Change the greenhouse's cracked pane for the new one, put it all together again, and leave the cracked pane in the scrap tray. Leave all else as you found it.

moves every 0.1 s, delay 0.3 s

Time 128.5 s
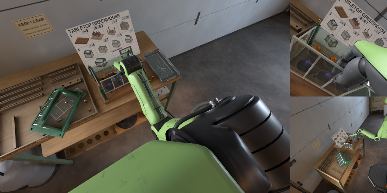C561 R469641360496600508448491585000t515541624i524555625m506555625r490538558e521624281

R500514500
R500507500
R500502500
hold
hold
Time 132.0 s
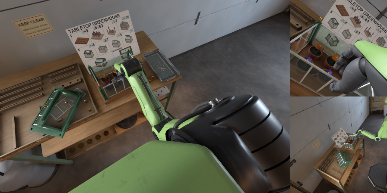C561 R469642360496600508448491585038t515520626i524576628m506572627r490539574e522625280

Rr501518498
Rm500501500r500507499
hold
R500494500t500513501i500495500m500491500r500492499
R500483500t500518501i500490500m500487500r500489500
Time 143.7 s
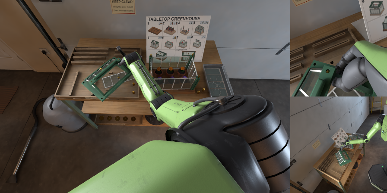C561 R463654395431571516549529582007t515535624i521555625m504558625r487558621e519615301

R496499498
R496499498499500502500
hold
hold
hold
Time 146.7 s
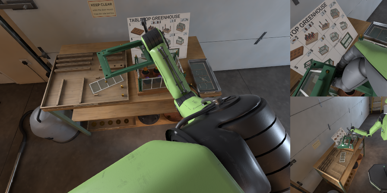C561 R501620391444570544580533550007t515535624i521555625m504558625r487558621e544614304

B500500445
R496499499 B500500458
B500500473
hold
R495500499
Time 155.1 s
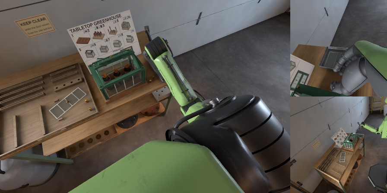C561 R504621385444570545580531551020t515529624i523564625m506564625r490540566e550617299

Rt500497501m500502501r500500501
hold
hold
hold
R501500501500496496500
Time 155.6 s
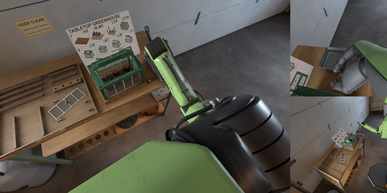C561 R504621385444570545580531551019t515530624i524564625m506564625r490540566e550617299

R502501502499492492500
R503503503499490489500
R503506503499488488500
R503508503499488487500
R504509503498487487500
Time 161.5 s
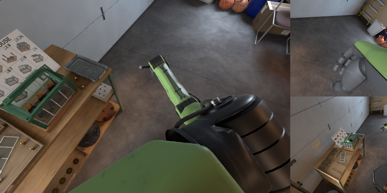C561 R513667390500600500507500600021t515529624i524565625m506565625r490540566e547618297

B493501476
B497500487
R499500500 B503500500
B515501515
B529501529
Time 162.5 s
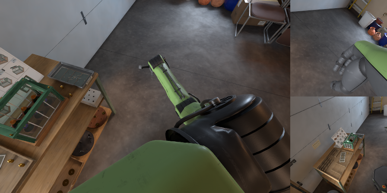C561 R512667390499600500507500600021t515529624i524565625m506565625r490540566e541618303

R499499499 B555503554
B546502546
B534501533
R502498497 B520501519
R503498497
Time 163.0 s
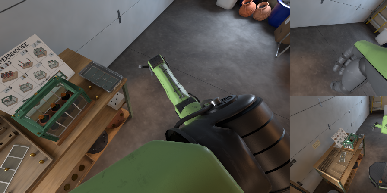C561 R513668389500600500507500600021t515529624i524565625m506565625r490540566e543617300

R503498497
hold
hold
hold
hold
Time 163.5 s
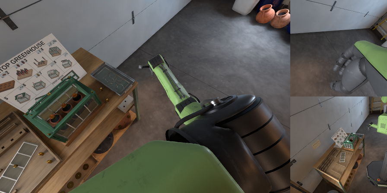C561 R513667390500600500507500600021t515529624i524565625m506565625r490540566e545618299

hold
hold
R485496494500495500500
R469493489500490500500
R457495484500485500500
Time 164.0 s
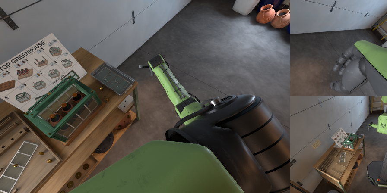C561 R513667390500600500507500600021t515529624i524565625m506565625r490540566e545617299

R451499482500483500500
R448501481500482500500
R448502481500482500500
R448503480500482500500
R448504480500483500500
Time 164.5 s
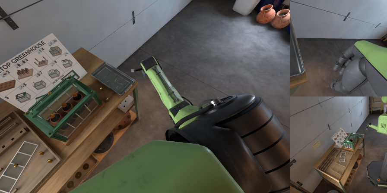C561 R494666383500600500484500599021t515529624i524565625m506565625r490540566e534621294

R448504480500483500500
R447503480500483500500
R447503480500484501500
R447504480500484501500
R448504480500484500500
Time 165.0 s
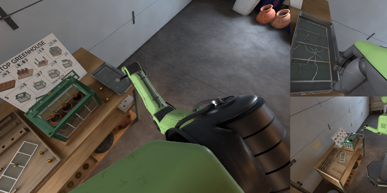C561 R467667372500600500453500588021t515529624i524565625m506565625r490540566e517621289

R450505481500485500500
R458508484500489500500
R469510488500492500500
R483507493500496500500
hold
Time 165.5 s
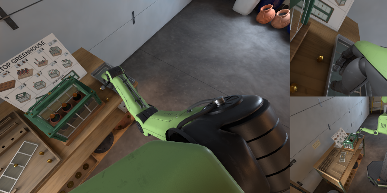C561 R441670362500600500430500571021t515529624i524565625m506565625r490540566e502616288

hold
hold
R499500499500500500500
hold
R503496499
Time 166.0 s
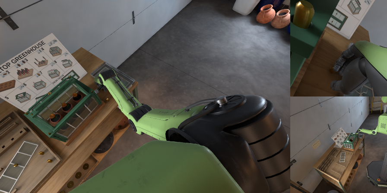C561 R434672360500600500426500568021t515529624i524565625m506565625r490540566e499614289

R510488497500501500500
R519483493500502500500
R526481489500503500500
R532482487500504500500
R536482486500506500500
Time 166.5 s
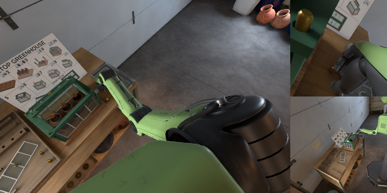C561 R437669358500600500427500568021t515529624i524565625m506565625r490540566e502617285

R534487488499506500500
R527495490499505499500
R517501494
R508502498500501500500
hold
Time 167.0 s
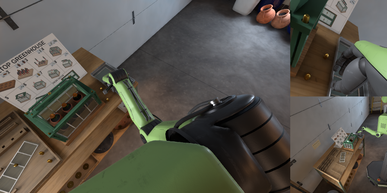C561 R454660352500600500433500574021t515529624i524565625m506565625r490540566e512624275

R500501500
hold
hold
R500500500500500500500
R501500500
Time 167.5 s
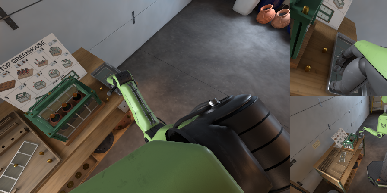C561 R457661351500600500435500576021t515529624i524565625m506565625r490540566e514625274

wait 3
B500500496
B500500487
B500500474
R501500500 B500500461
B500500449
R501500500 B500500439
B500500432
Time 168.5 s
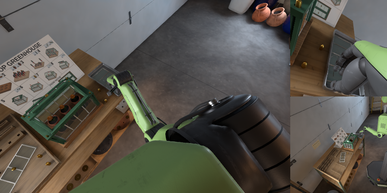C561 R457661351500600500435500576021t515529624i524565625m506565625r490540566e515625274

R501499500 B500500427
B501500424
R501500500500500500500 B501500423
B501500425
B501500430
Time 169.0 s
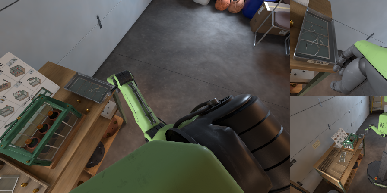C561 R458661351500600500435500576021t515529624i524565625m506565625r490540566e516625274

B501500438
R499500500 B501500447
B501500458
B501500470
R499500500 B501500484
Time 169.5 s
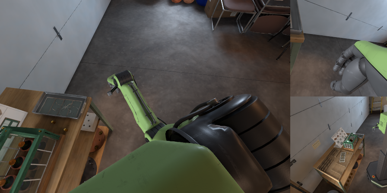C561 R458661351500600500435500576021t515529624i524565625m506565625r490540566e515625274

B504500495
R499500500 B513500501
B526500500
B540500496
B551500493
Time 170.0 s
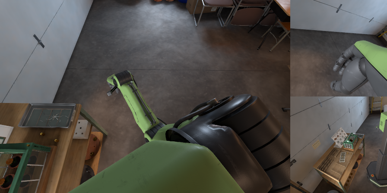C561 R457661351500600500435500576021t515529624i524565625m506565625r490540566e513625276

B558499494
B562499494
B562499496
B559499497
B552499497
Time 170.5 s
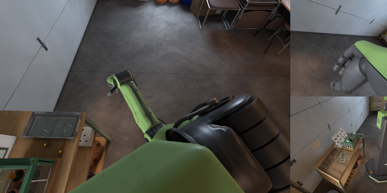C561 R457661351500600500435500576021t515529624i524565625m506565625r490540566e513625277

B543499498
B531499499
B517499499
B505499502
B499499511
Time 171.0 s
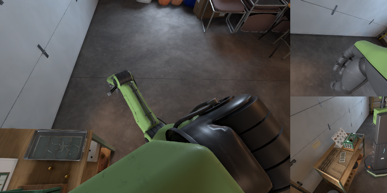C561 R457661351500600500435500576021t515529624i524565625m506565625r490540566e514625274

B498499521
R499500500 B499499531
R498501501 B499499540
B499499548
R499499499 B498499555
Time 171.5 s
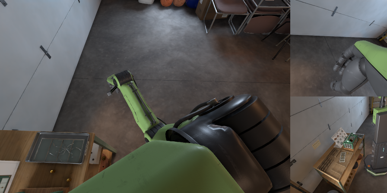C561 R457661351500600500435500576021t515529624i524565625m506565625r490540566e513625275

R500499499500500500500 B498499562
B498499568
R499500500 B498499573
B498499577
B498499580
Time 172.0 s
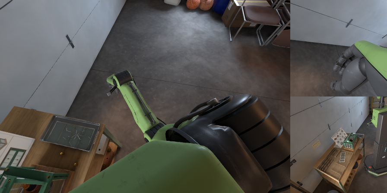C561 R457661351500600500435500576021t515529624i524565625m506565625r490540566e513625274

B498499582
B498499583
B498499582
B498499580
B498499577
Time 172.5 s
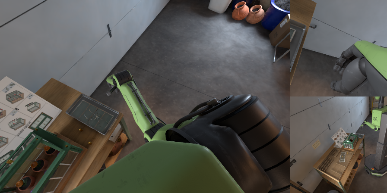C561 R457661351500600500434500576021t515529624i524565625m506565625r490540566e512625274

B498499573
B498499568
B499499561
B499499554
R500500500 B499499547
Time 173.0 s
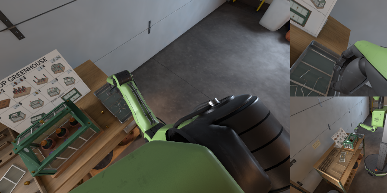C561 R457661351500600500434500576021t515529624i524565625m506565625r490540566e513625274

R501500500 B499499539
B500499529
B500499519
B500499509
R501500500
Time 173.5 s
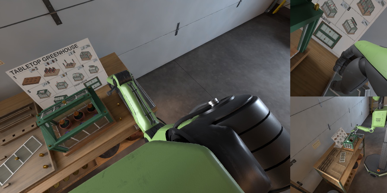C561 R457661351500600500435500576021t515529624i524565625m506565625r490540566e514625274

hold
R500500500
hold
hold
hold
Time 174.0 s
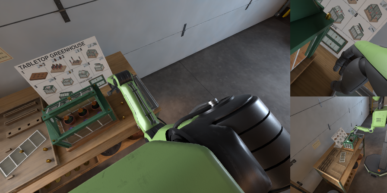C561 R457661351500600500435500576021t515529624i524565625m506565625r490540566e514625274

R505502491 B500500500
R510506481
R514515475
R515522474
R512524479
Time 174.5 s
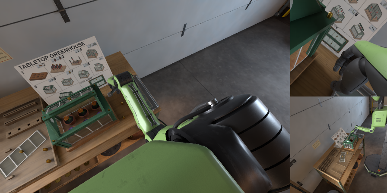C561 R459662347500600500435500576021t515529624i524565625m506565625r490540566e516626270

R507520487
R503512494
hold
hold
hold
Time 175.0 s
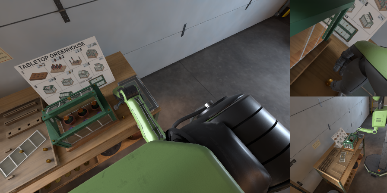C561 R464672338500600500435500576021t515529624i524565625m506565625r490540566e522628260

R500507501
R500515501500501500500
R500518500
R500516500
R500510500
hold
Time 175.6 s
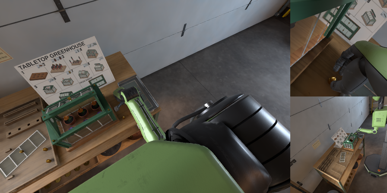C561 R464676339500600500435500576021t515529624i524565625m506565625r490540566e522628261

hold
hold
Rt500505500i500496500m500495500
hold
Rt500505500i500496500m500495500
Rt500505500i500496500m500495500
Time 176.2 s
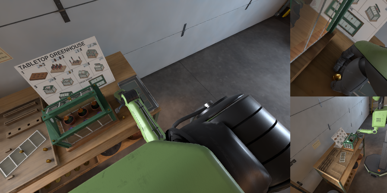C561 R464680339500600500435500576019t515530624i524564625m506564625r490540566e522628261

Ri500496500m500495500
Rt500499500i500496501m500500499
Ri500497500m500500499
Rt500507498i499499499m500496498
R500491500t501512496i499498498m500494498r500500497
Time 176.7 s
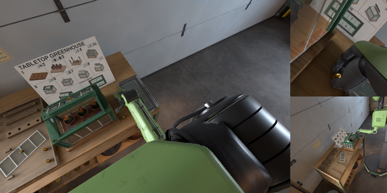C561 R464680339500600500435500576010t515534625i524559626m506559626r490540566e522628261

R500475500t501511497i499499499m500495499
R500471500500499500500t500508498r500500497
R500484500i499497499r500500497
Rm500494498r500500497
Rr500500497
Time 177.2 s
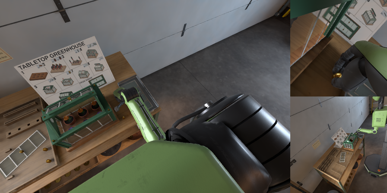C561 R464673338500600500435500576008t516536624i524559625m506559626r490540563e522628260

hold
R501493506500502500500r500501498
R502481518500504500500
R503473532500506500500
R505470542500508500500r499501499
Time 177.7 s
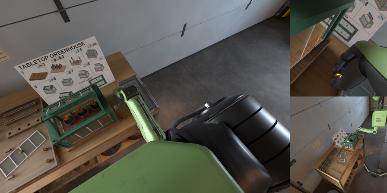C561 R465670339500600500435500576008t516535624i523558625m507558626r490541559e521628262

R506469546500510500500
R506469548500511500500
R506470548500511500500
R506471548500510500500
R507471548501510500500
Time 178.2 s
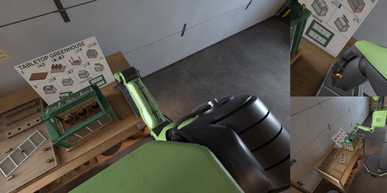C561 R467655360500600500448500585008t516535624i523558625m507558626r489542558e520624282

R507470549501509500500
R507470548500509500500
R507471548500508500500
R507472548500507500500t499509497m499494497r500501499
R507472549501507500500t500510497m499493497
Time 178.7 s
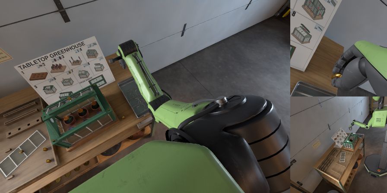C561 R469641384500600500462500593008t516535624i523558625m507558626r489542558e517615300

R507477544501505500500t500511497i500496499
R505486535501503500500r500500499
R503493522501502500500
R502497509
hold
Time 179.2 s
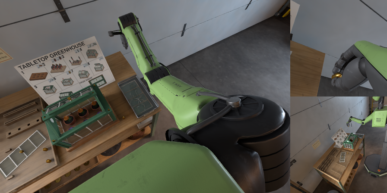C561 R472627410500600500474500597008t516536624i524558625m506558626r489543557e512593322

hold
hold
B500500498
B500500491
R500500500 B500500481
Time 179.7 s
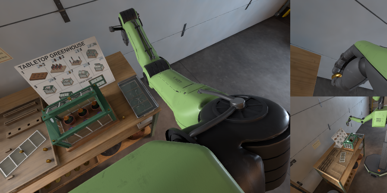C561 R473626412500600500475500597007t516536625i524558625m506558626r489543556e512591324

B500500471
R501500500 B500500461
R501500500 B500500452
R501500500 B500500444
B500500438
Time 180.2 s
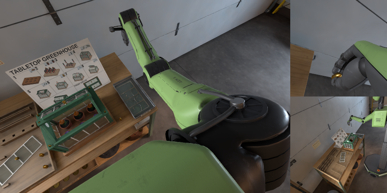C561 R473627412500600500475500597007t516536625i524558625m506558626r489543556e512591324

B500500432
R501499500 B500500426
B500500422
B499500419
B499500418
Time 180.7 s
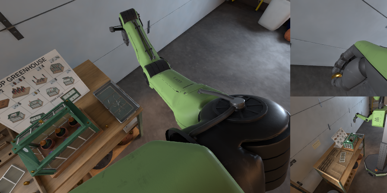C561 R473627412500600500475500597007t516536625i524558625m506558626r489543556e513591324

B500500417
Rt499510497 B500500418
B500500420
B500500424
B500500429
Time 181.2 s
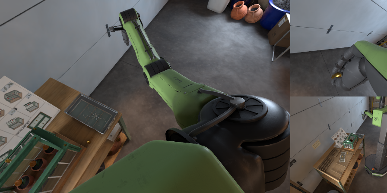C561 R473626412500600500475500597007t516536625i524558625m506558626r489543556e512591324

R500500499 B499500434
B499500441
B500500448
B500500457
R499500500 B500500466
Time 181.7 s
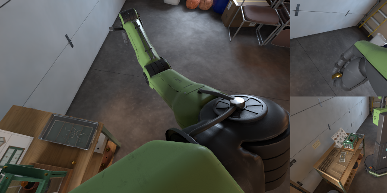C561 R473627412500600500475500597007t515536625i524558625m506558626r489543556e512591324

B500500476
R499499500 B500500485
R498499500 B498500494
B492500500
R500500499 B481500501
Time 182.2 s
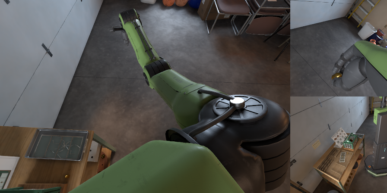C561 R473627412500600500475500597007t515536625i524558625m506558626r489543556e512591324

B468500500
B457500499
B447500499
B440500499
B436500499
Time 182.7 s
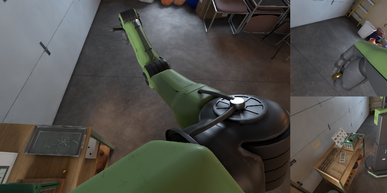C561 R473627412500600500475500597007t515536625i524558625m506558626r489543556e512591325

B434500499
B435500499
B437500500
B442500500
B450500500
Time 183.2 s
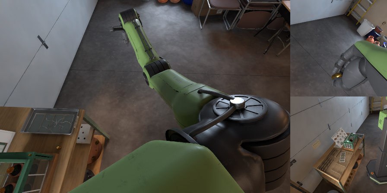C561 R473627412500600500475500597007t515536625i524558625m506558626r489543556e510591327

B460500500
B471500500
B483500500
B494500502
B500500508
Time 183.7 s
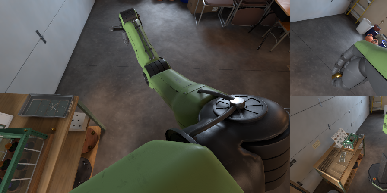C561 R473626412500600501475499597007t515536625i524558625m506558626r489543556e512591325

B501500518
B500500528
R498499498 B500500537
B500500545
B500500553
